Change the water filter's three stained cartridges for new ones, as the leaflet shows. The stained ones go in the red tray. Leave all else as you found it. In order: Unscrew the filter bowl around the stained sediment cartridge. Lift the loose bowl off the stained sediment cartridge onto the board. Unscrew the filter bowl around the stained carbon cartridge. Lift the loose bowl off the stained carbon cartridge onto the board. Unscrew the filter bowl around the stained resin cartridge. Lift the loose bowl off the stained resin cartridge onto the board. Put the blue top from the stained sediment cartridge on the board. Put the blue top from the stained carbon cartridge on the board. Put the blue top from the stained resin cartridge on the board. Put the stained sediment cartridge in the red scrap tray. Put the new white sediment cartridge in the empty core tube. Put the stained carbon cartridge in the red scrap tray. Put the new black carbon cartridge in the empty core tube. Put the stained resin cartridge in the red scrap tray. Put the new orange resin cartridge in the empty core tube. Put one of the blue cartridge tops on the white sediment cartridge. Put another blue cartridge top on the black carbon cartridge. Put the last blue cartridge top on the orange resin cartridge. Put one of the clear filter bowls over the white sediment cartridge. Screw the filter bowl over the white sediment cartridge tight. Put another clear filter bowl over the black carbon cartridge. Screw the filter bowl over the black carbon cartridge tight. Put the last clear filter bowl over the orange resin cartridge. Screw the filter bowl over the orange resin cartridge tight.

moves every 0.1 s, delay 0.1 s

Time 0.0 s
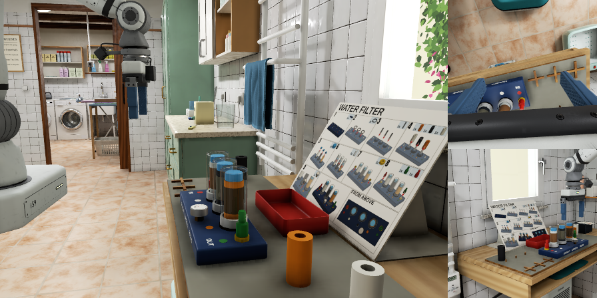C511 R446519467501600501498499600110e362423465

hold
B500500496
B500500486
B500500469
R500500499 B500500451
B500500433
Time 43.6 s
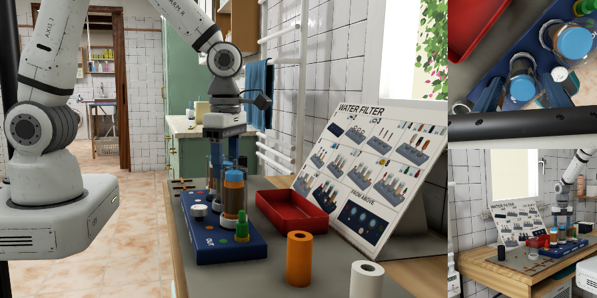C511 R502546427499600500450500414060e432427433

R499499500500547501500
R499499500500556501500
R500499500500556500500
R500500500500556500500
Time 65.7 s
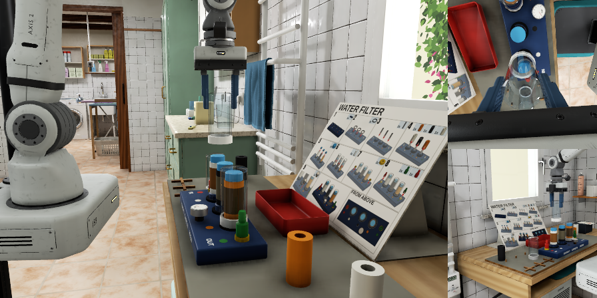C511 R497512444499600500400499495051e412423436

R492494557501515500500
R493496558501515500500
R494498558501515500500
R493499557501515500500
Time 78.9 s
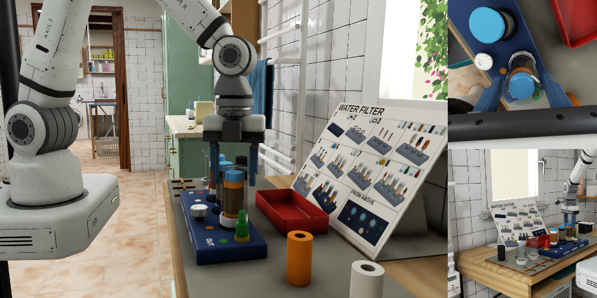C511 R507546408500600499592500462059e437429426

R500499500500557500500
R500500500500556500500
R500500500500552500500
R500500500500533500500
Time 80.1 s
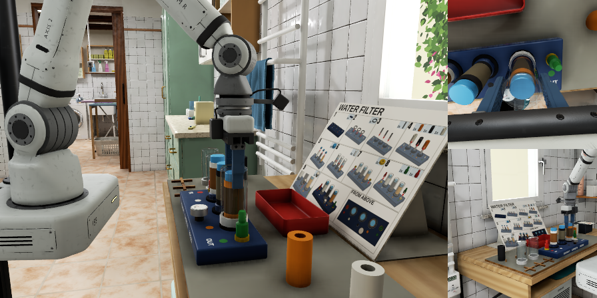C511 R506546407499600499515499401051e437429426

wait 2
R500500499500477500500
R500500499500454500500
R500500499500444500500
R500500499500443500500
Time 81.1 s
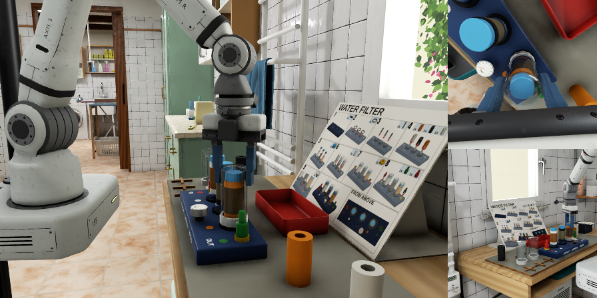C511 R507546409500600499596499473051e436429426

R499501499500443500500
R500501499500443500500
R500501499500442500500
R500501499500442500500
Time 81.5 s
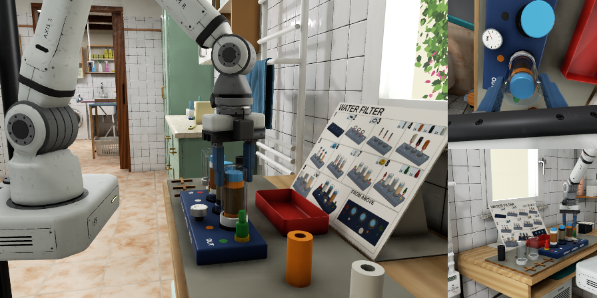C511 R506546409501600500579499562051e436429426

R500501499500443500500
R500501499500443500500
R500500499500443500500
R500500499500443500500
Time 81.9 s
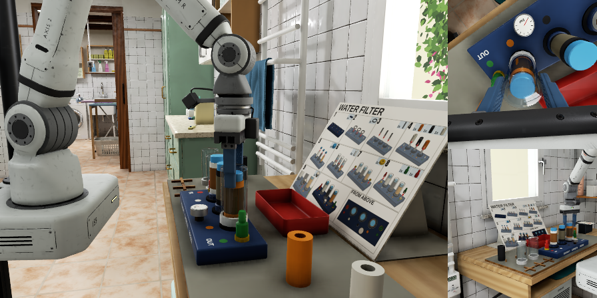C511 R505546409501600501517499599051e436429426

R500500499500443500500
R501500499500443500500
R501500499500444500500
R501500500500444500500
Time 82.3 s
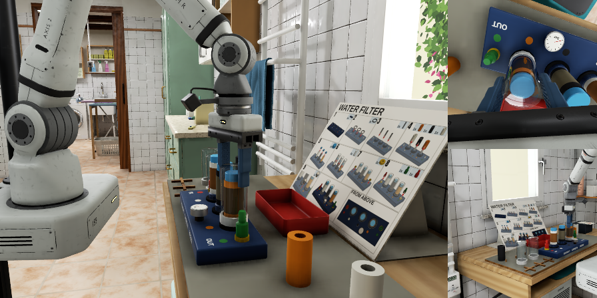C511 R504546408500600501430499572051e436429426

R501500500500443500500
R501500500500443500500
R501500500500444500500
R501500500500444500500
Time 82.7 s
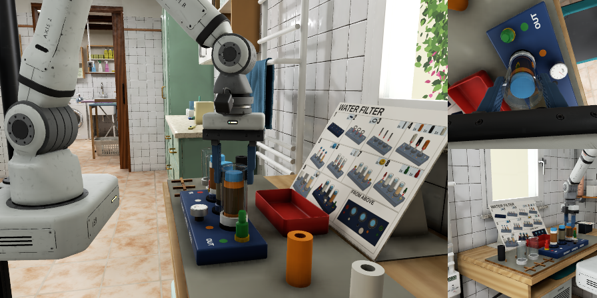C511 R505546407499600501400499496051e436429426

R501500500500443500500
R501501500500447500515
R501501500500467500508
R501501500500488500500
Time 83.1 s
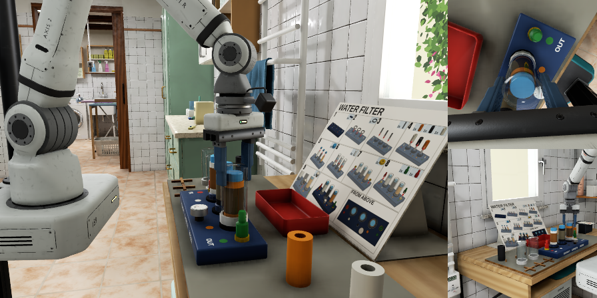C511 R505545407499600500427499432051e436429426

R500500500500498500500
hold
hold
hold
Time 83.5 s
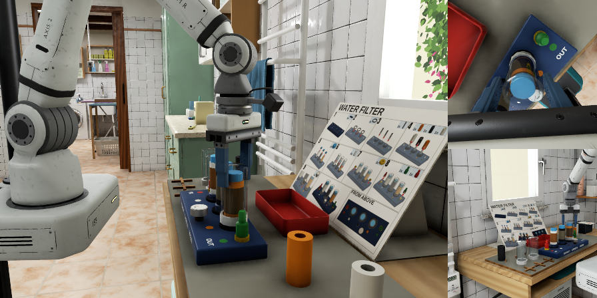C511 R506546407499600500434499424059e437429426

R499500501500523500500
R499500501500546500500
R499500501500556500500
R499500500500557500500
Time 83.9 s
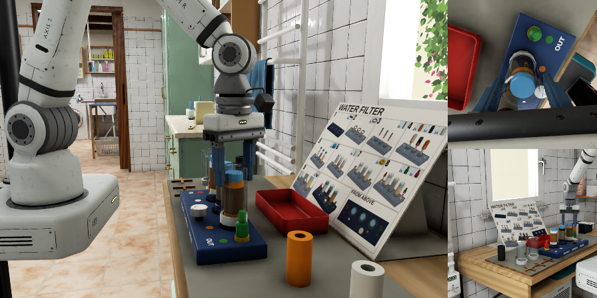C511 R505546407499600501414499450059e436429426

R499499500500556500500
R500499500500556500500
R500500500500556500500
R500500500500557501500
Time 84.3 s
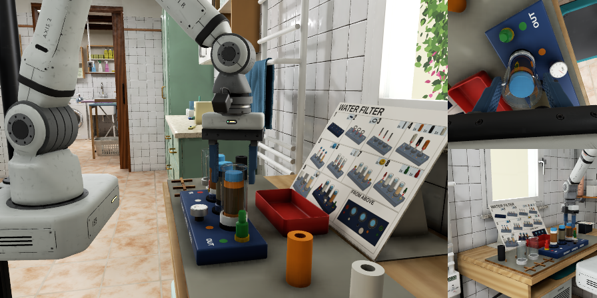C511 R504545408500600501408499540059e436429426

R500500499500557501500
R500500499500556500500
R499500500500556500500
R499500500500556500500
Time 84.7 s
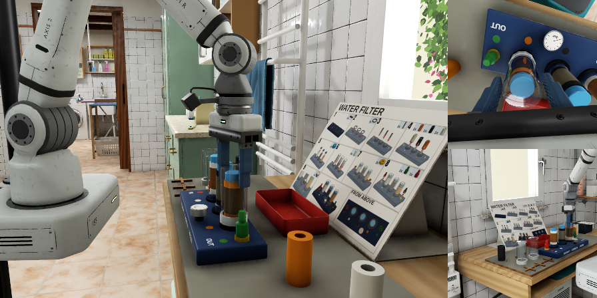C511 R504546409501600501468499595059e436429426

R500500500500556500500
R500500499500557500500
R500500500500557500500
R500500500500556500500
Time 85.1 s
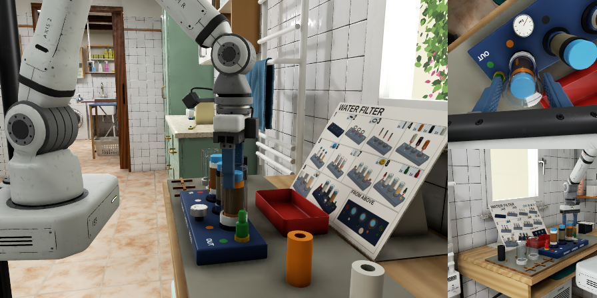C511 R505546409501600500549499587059e436429426

R500500500500556500500
R500500500500557500500
R500500500500557500500
R500499500500556500500
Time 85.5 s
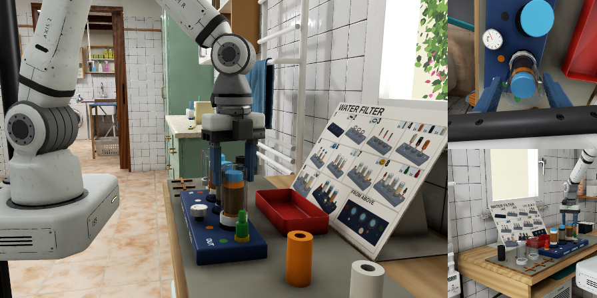C511 R506546409501600499597499522059e436429426

R500500500500556500500
R501500500500556500500
R501501500500556500500
R500500500500557500500
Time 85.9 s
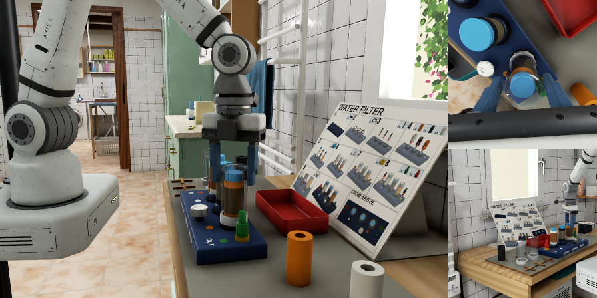C511 R507546408500600499588499452059e436429426

R500500500500557500500
R500499500500552500500
R500500500500533500500
hold
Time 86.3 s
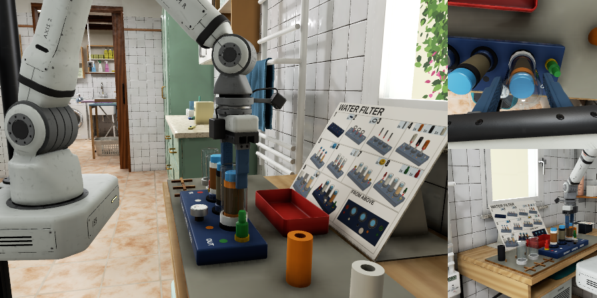C511 R506546407499600499519500402059e436429426

R500500500500502500500
R500499500500500500482
hold
hold
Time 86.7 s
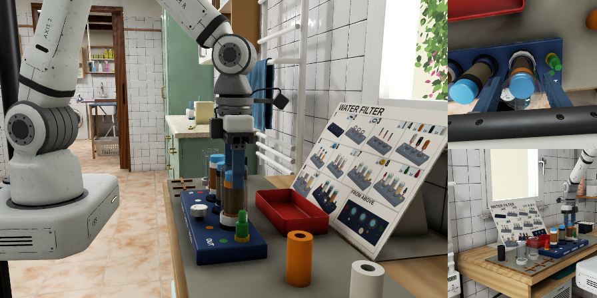C511 R506546407499600499514500401059e436429426

hold
R500500500
hold
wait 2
R500500500500477500500
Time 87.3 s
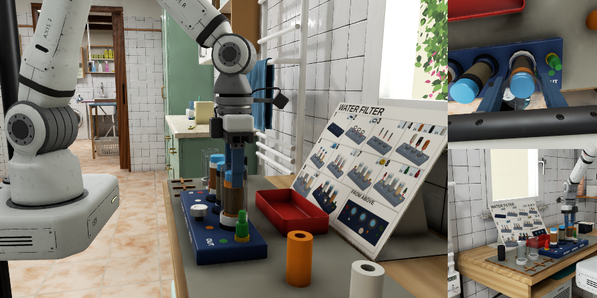C511 R506546407499600499515500401052e436429426

R500500500500454500500
R500500500500444500500
R500500500500443500500
R500500500500443500500
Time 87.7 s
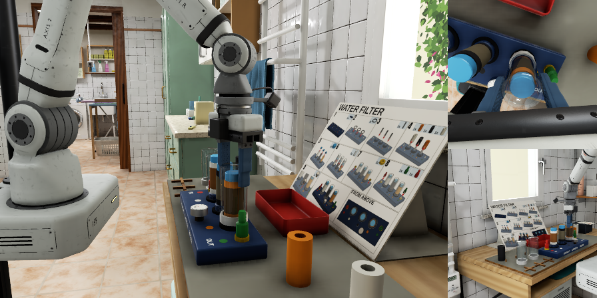C511 R507546408499600499563500422052e436429426

R500500500500444500500
R500500500500444500500
R500500501500444500500
R500500501500443500500
